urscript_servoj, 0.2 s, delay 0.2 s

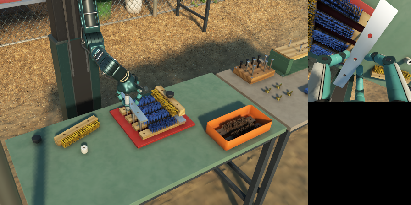R joints 13 12 90 45 -103 94, 448 2 136, 1 6 -100, -12 -99 -6, 37, tips 0 -36 153, 19 11 149, -19 11 149. Torso joints 835. Base. Camera 1438 -613 1044, -63 48 -61, 58 81 4
servoj([0.2254, 0.2046, 1.5772, 0.7773, -1.7937, 1.6457])
rq_move(192)
set_thumb([0.000, -0.036, 0.153])
set_index([0.019, 0.011, 0.149])
set_middle([-0.019, 0.011, 0.149])
set_torso([0.835])
set_base([0.000, 0.000, 0.0000])

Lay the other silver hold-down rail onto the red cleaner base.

servoj([0.2009, 0.2260, 1.5442, 0.7860, -1.8053, 1.6161])
rq_move(217)
set_thumb([0.000, -0.018, 0.147])
set_index([0.011, 0.006, 0.145])
set_middle([-0.010, 0.005, 0.144])
set_base([0.000, 0.000, -0.0001])
